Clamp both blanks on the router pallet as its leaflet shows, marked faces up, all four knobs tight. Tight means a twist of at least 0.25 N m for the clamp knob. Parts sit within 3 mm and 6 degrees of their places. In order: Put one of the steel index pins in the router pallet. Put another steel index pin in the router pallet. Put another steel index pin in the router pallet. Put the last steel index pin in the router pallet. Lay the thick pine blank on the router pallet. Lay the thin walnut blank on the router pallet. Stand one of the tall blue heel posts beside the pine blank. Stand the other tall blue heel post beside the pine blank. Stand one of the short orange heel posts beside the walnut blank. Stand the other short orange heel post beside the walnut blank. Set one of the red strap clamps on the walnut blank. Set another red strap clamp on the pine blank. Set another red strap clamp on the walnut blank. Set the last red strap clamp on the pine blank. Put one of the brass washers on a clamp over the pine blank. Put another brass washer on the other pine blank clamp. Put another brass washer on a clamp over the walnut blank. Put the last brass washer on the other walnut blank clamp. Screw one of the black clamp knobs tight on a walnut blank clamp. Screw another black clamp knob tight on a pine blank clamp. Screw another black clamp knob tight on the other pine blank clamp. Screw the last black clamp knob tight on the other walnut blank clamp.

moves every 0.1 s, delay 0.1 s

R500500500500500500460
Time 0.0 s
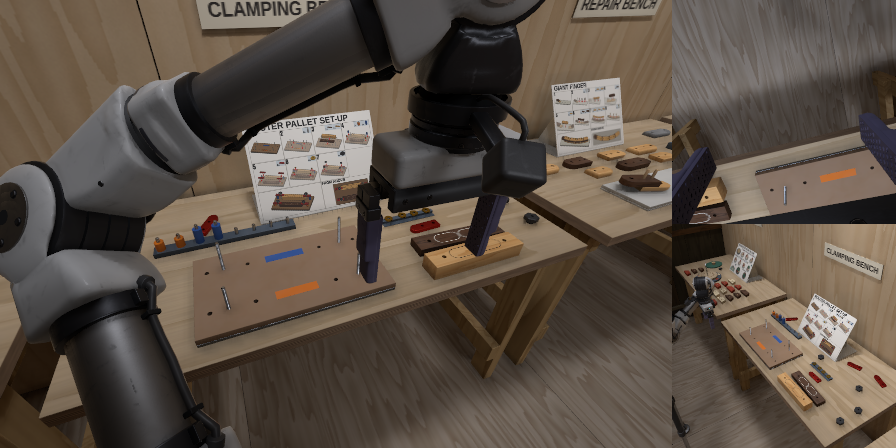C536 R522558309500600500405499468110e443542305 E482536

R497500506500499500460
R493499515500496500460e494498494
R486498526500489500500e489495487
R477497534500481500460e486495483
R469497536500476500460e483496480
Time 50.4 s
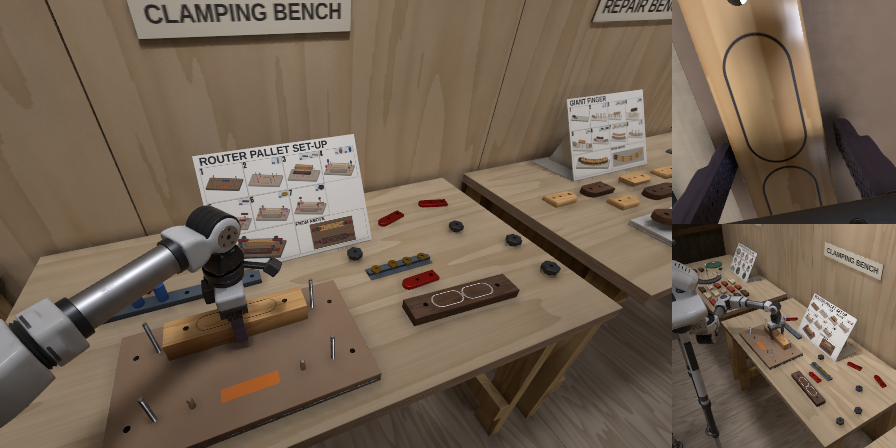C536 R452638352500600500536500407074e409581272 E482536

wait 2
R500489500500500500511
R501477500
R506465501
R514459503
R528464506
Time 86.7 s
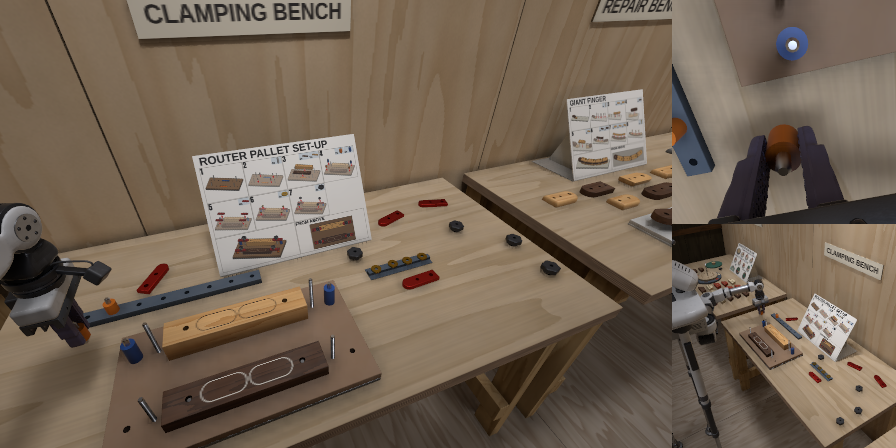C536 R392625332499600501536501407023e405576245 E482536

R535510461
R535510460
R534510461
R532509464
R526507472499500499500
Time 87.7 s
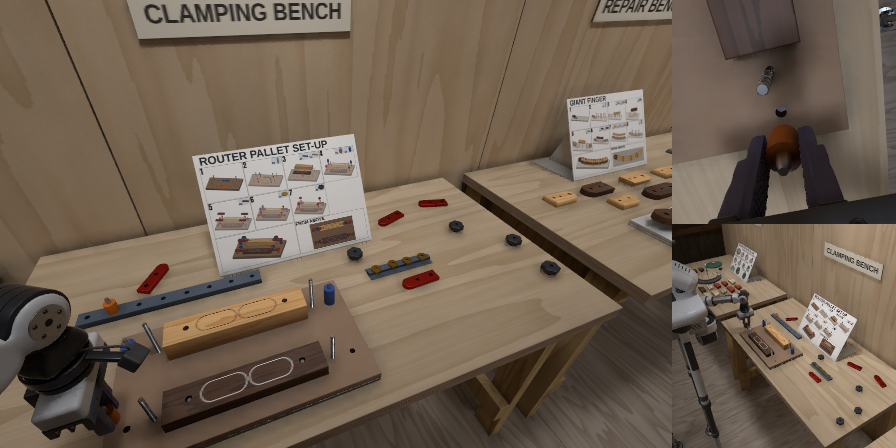C536 R417631304500600500536500407023e410579214 E482536

R502504500
R505508501
R505509501
R504508501
R502508501e499509501
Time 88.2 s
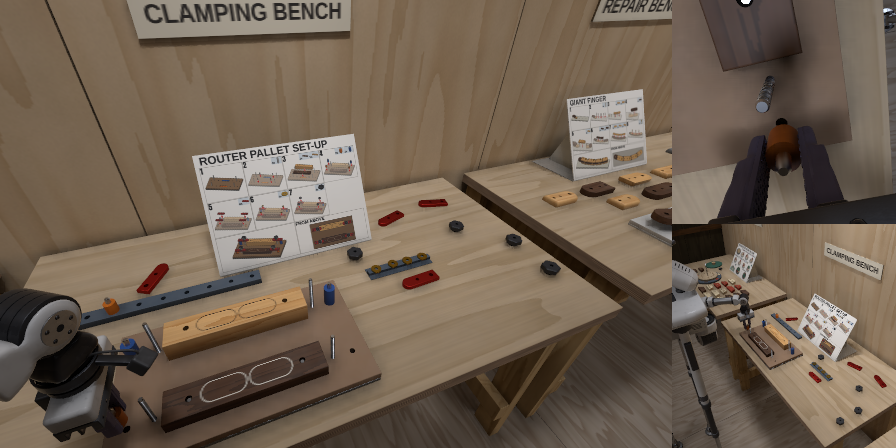C536 R419634304500600500536500407023e410581214 E482536

R500508501e499509501
R498508501e499506501
R498509501e499504501
R499510501
R500511500
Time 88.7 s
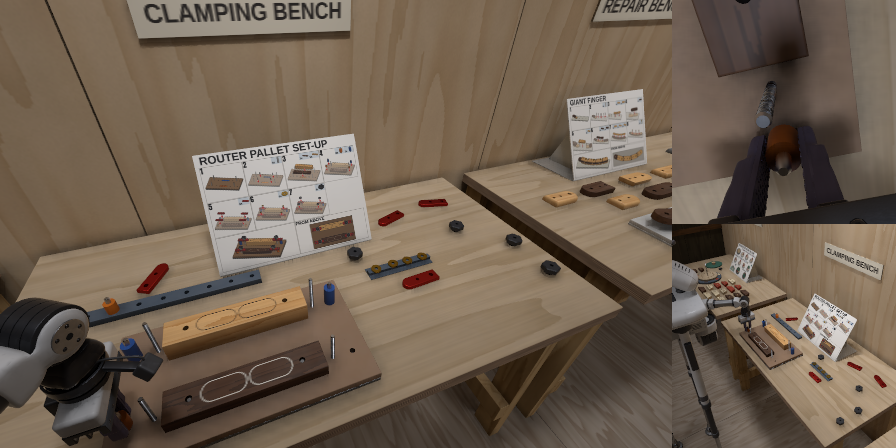C536 R419639305500600500536500407023e410584215 E482536

R500507499
R500502500
R500502500
hold
R500502500500500500521
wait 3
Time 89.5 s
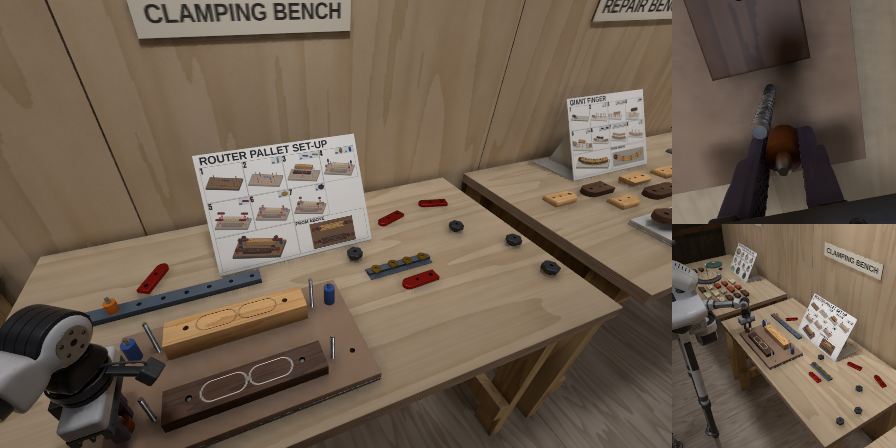C536 R419641305500600500536500407023e410585214 E482536

hold
hold
hold
hold
R500490500
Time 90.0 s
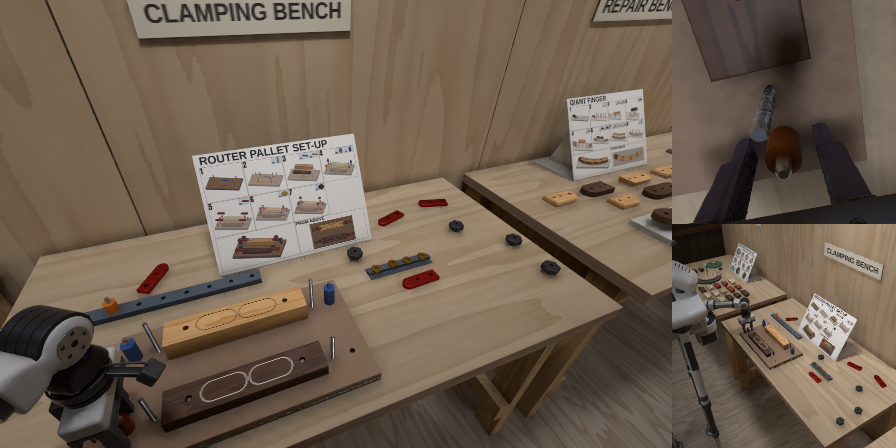C536 R419641305500600500536500407044e410585214 E482536

R499479501
R498467503
R495462508
R486467520
R478478532
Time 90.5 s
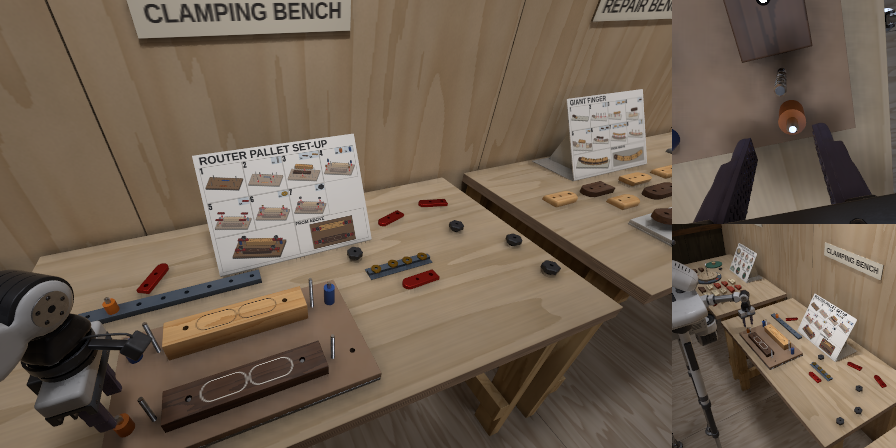C536 R417627307500600500536500407044e409578216 E482536

R473489539
R472497542
R471502542
R471505541
R471507541
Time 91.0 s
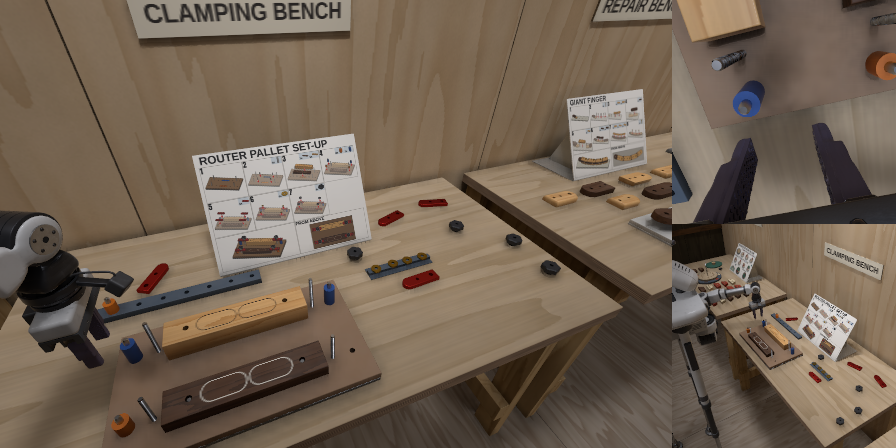C536 R402623329500600499536499407044e406574236 E482536

R471507542
R471507542
R471507541
R472507539
R474507536
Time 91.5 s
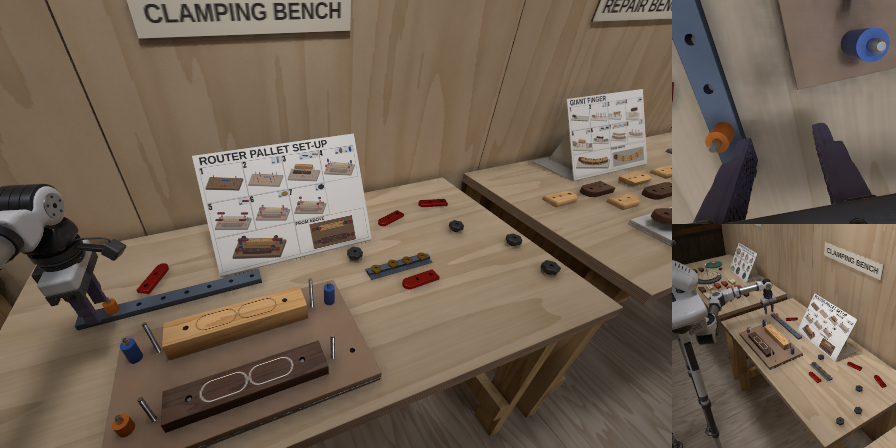C536 R387626351501600499536499407044e407575261 E482536

R479505529
R485504520
R492503510
hold
hold
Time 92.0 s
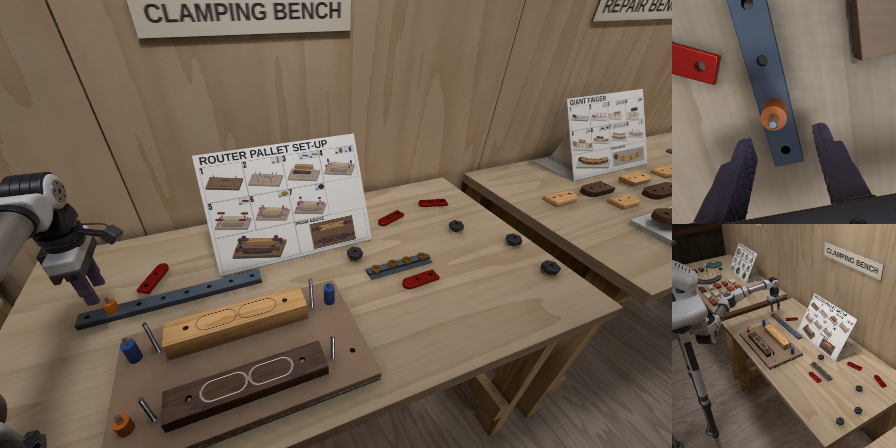C536 R379628362500600500536500407044e412576278 E482536

hold
R500509505
R501519509
R501525507
R500525502
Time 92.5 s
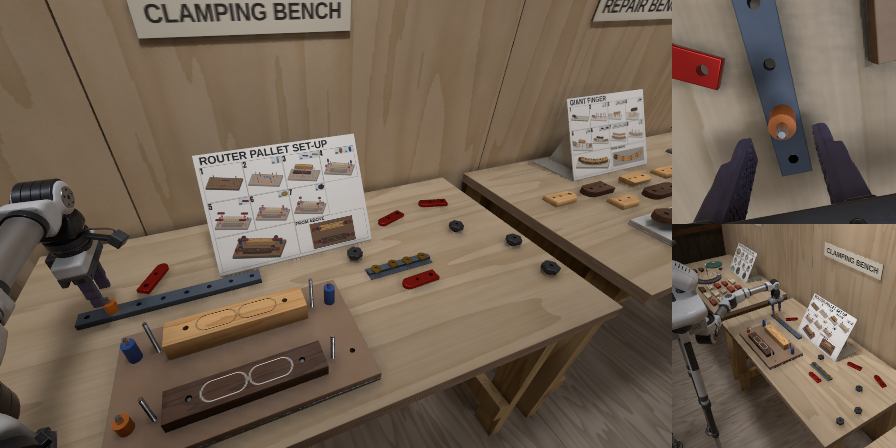C536 R379633364500600500536500407044e413578280 E482536

R500523500
R500520500
R500513500
hold
hold
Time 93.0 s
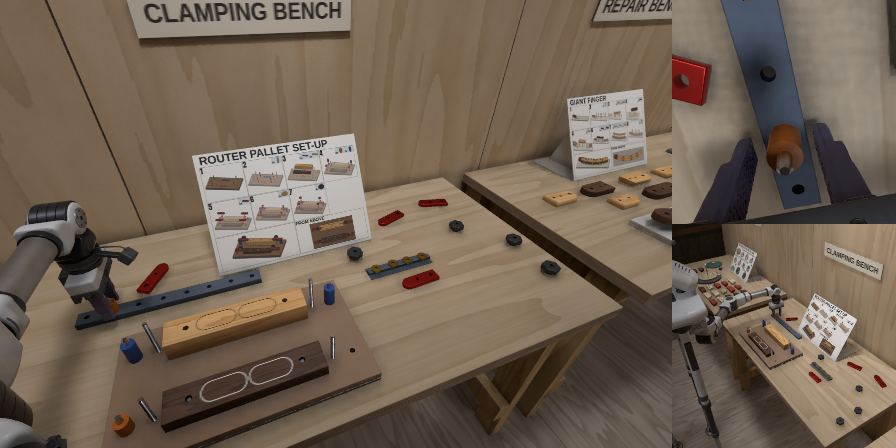C536 R379643365500600500536500407044e413583280 E482536

hold
R500500500500500500460
R500500500500500500460
R500500500500500500460
hold
R500500500500500500463
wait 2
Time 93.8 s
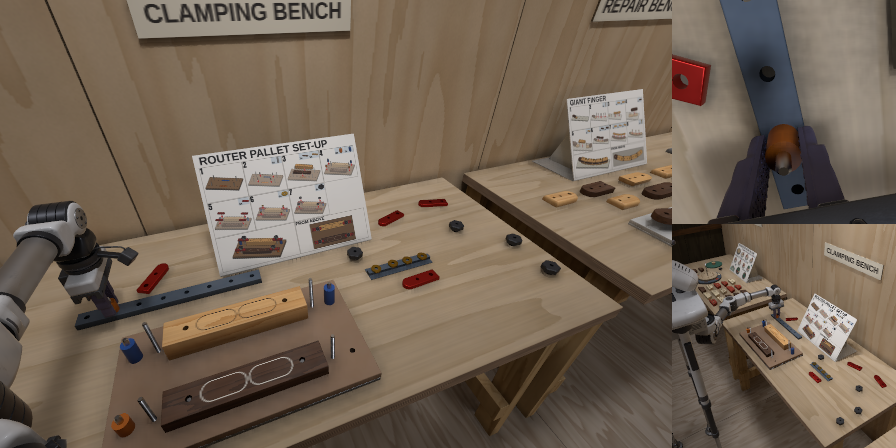C536 R379643365500600500536500407023e413584280 E482536

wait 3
R500492500
R500484500
R501474500
R504468500
R510467498
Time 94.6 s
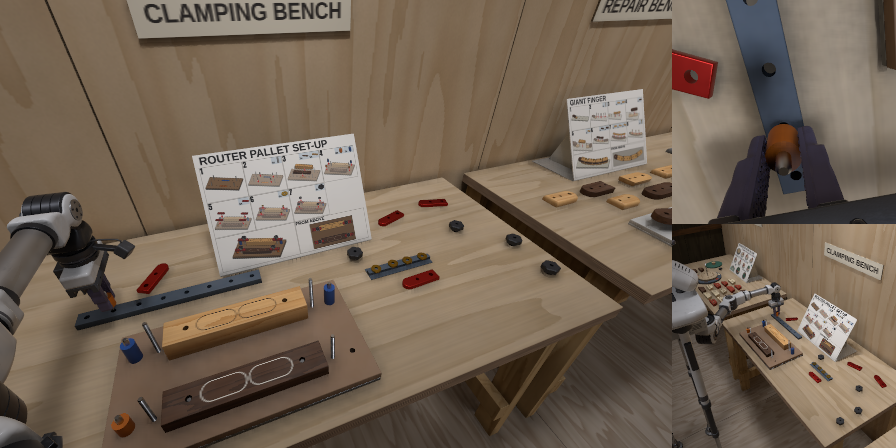C536 R379637365499600500536500407023e413580280 E482536

R514470497
R515478496
R512487497500500499500
R507494499
hold
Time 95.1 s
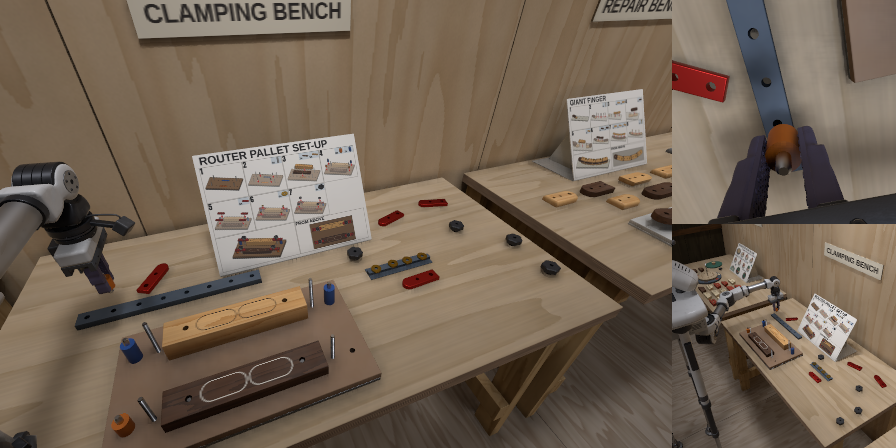C536 R386623363500600500536500407023e412573277 E482536

hold
hold
R509495498
R520489495e496499491
R533485493e495498486
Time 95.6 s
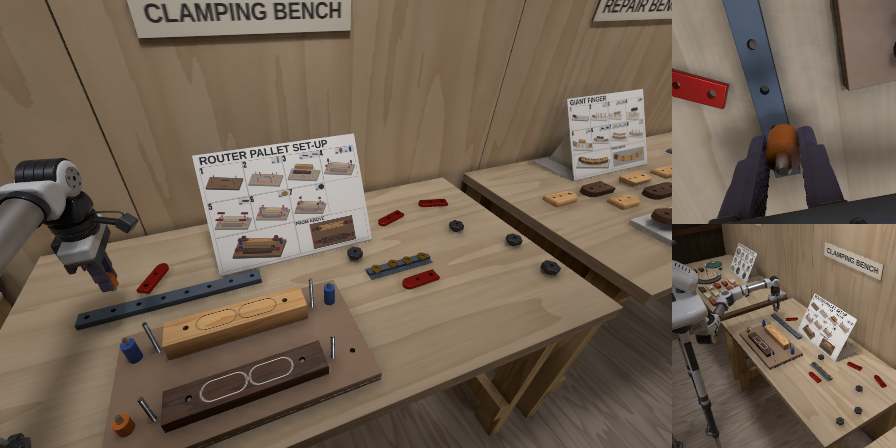C536 R389621363500600500536500407023e412573276 E482536

R543485491e496493484
R550487489e496493484
R553490489e497495488
R553492489
R553494489
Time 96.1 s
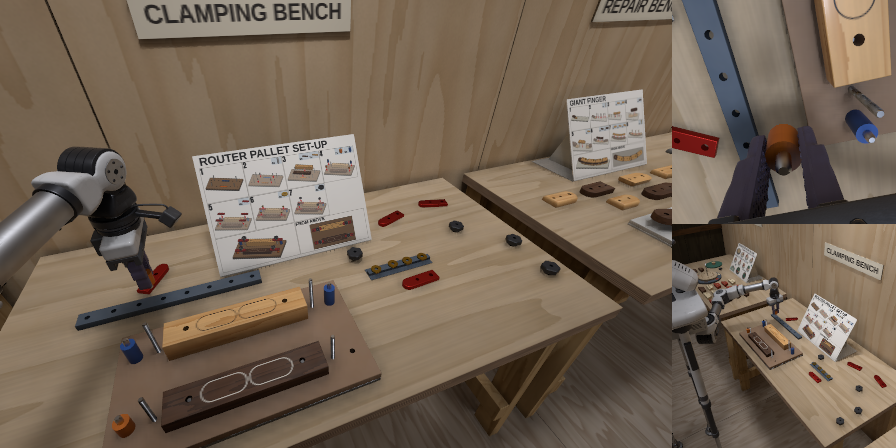C536 R414615357499600500536501407023e409570268 E482536

R553494489
R554493489
R555493489
R555494489
R554494489
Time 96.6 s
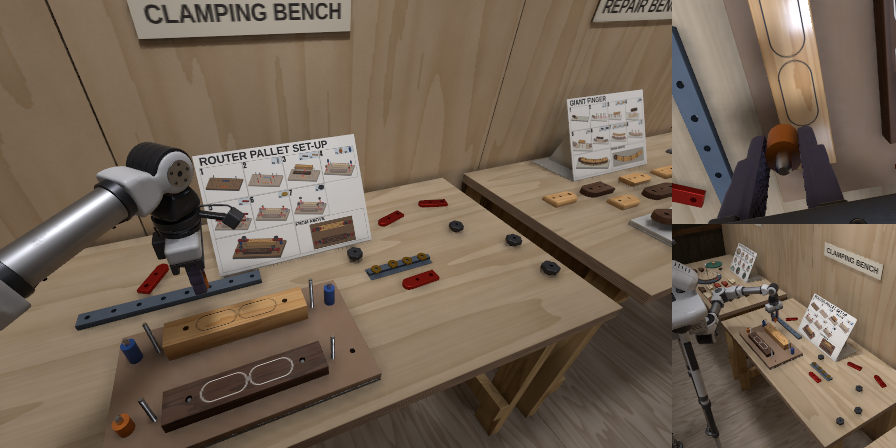C536 R442611351499600500536500407023e410567267 E482536

R554494489
R554494489
R554494490
R554495489
R553498489
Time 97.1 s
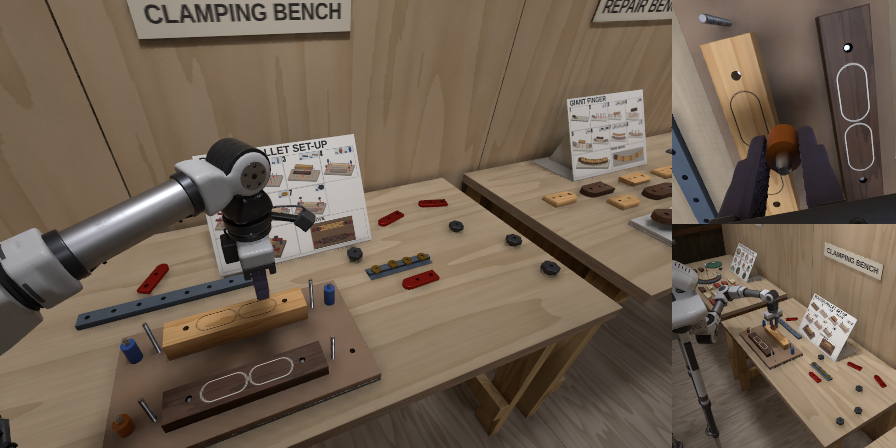C536 R471608345499600500536500407023e413562275 E482536

R553503489
R552508489
R549518490
R543528492
R532537494
